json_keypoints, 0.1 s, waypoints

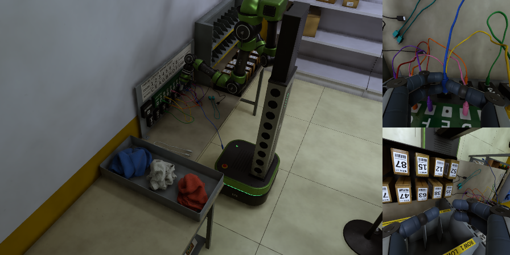R 300 -322 314, 10 46 -88, -24 87 43, 22, tips 0 -20 130, 12 18 131, -12 19 130. L 470 220 200, 5 -14 -99, 13 98 -13, 3, tips 0 8 127, 12 -13 130, -12 -12 131. Base. Camera -423 1809 1490, 35 -66 -67, -88 -48 1
{"right": {"points": [287.4, -377.2, 420.1, 305.0, -340.1, 305.4, 295.0, -303.8, 323.2], "thumb": [0.0, -20.0, 129.5], "index": [11.5, 18.4, 130.6], "middle": [-11.5, 19.1, 130.4]}, "left": {"points": [464.2, 236.8, 319.1, 471.9, 231.3, 198.9, 468.8, 208.8, 201.9], "thumb": [0.0, 7.5, 126.5], "index": [11.5, -12.9, 130.4], "middle": [-11.5, -11.9, 130.8]}, "base": [0.0, 0.0, 0.000]}

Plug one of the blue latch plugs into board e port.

{"right": {"points": [286.0, -376.7, 420.6, 303.6, -339.5, 306.0, 293.6, -303.3, 323.7], "thumb": [0.0, -20.2, 129.6], "index": [11.5, 18.7, 130.7], "middle": [-11.5, 19.2, 130.5]}, "left": {"points": [510.0, 227.2, 307.9, 522.7, 228.9, 188.2, 519.7, 209.1, 189.2], "thumb": [0.0, -0.7, 121.4], "index": [11.5, -5.4, 126.2], "middle": [-11.5, -2.4, 126.1]}, "base": [-0.1, -0.6, 0.000]}
